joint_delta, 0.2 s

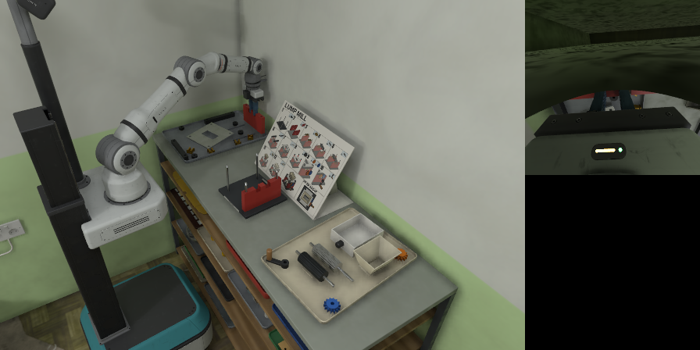R joints -17 58 52 0 70 19, 750 215 107, 1 0 -100, -3 -100 0, 22. Torso joints 493. Base. Camera -183 -1237 1018, 45 66 -60, 83 -56 0

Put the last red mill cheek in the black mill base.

R500483477500540500478 B500500500
